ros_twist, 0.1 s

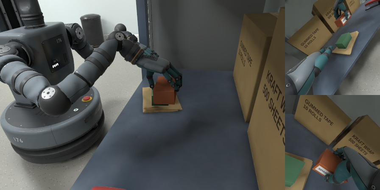R 556 -30 361, 23 2 -97, 97 8 23, 65, tips 15 8 124, 21 89 126, 4 88 125, -12 88 121, -28 91 109. L 369 275 305, 19 -9 -98, -89 40 -21, 30, tips 55 -104 74, 27 -144 97, 4 -154 102, -18 -145 97, -40 -122 85. Camera 675 -609 681, -29 81 -51, 95 29 -7

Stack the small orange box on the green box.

right_twist: {linear: {x: -0.090, y: 0.219, z: 0.014}, angular: {x: -0.01, y: 0.00, z: 0.39}}
right_gripper: {position: 0.051}
right_thumb: {thumb_x: 0.000, thumb_y: 0.000, thumb_z: 0.000}
right_index: {index_x: 0.000, index_y: 0.000, index_z: 0.000}
right_middle: {middle_x: 0.000, middle_y: 0.000, middle_z: 0.000}
right_ring: {ring_x: 0.000, ring_y: 0.000, ring_z: 0.000}
right_little: {little_x: 0.000, little_y: 0.000, little_z: 0.000}
left_twist: {linear: {x: 0.000, y: 0.000, z: 0.000}, angular: {x: 0.00, y: 0.00, z: 0.00}}
left_gripper: {position: 0.030}
left_thumb: {thumb_x: 0.000, thumb_y: 0.000, thumb_z: 0.000}
left_index: {index_x: 0.000, index_y: 0.000, index_z: 0.000}
left_middle: {middle_x: 0.000, middle_y: 0.000, middle_z: 0.000}
left_ring: {ring_x: 0.000, ring_y: 0.000, ring_z: 0.000}
left_little: {little_x: 0.000, little_y: 0.000, little_z: 0.000}
